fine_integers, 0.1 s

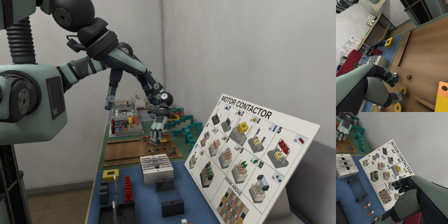R 369 -295 304, -1 0 -100, 95 30 0, 81, tips 13 -10 103, 18 89 104, 3 90 105, -11 90 102. L 464 147 37, -2 -3 -100, 47 88 -3, 20, tips 13 -23 105, 19 -55 105, 6 -56 105, -8 -33 56. Base. Camera 367 -780 394, 16 96 -23, 98 -17 -4
36861,-29506,30378,-18551,-25280,25,8060,1253,-1037,10328,1775,8899,10427,330,8962,10528,-1055,8990,10218,46401,14698,3691,-7521,-30362,500,1994,1254,-2297,10461,1947,-5548,10526,560,-5554,10491,-791,-3343,5578,0,0,0

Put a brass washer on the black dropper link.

36862,-29519,30372,-18560,-25291,22,8060,1251,-1033,10330,1776,8897,10428,329,8961,10529,-1056,8988,10219,46427,14757,3366,-7519,-30360,497,2069,1263,-2151,10462,1945,-5701,10525,562,-5707,10489,-787,-3335,5578,-1,2,-1
